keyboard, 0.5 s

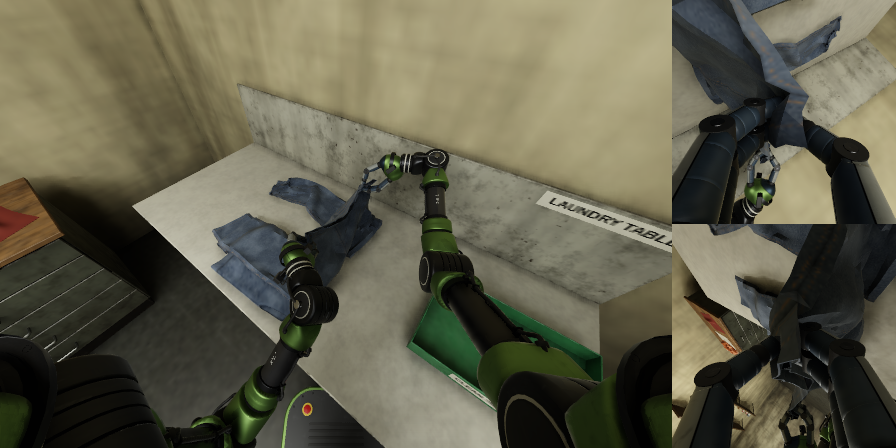R 104 521 636, -71 70 1, 61 63 -49, 0, tips 0 -7 145, 12 5 148, -12 5 147. L -92 521 389, 0 55 84, -68 -62 40, 0, tips 0 5 145, 12 -7 147, -12 -7 148. Base. Head 0 49. Camera 803, 0 75 66, 100 0 0

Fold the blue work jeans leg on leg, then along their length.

R> a2 w1 L> a3 w2 B -3 -3 0.0
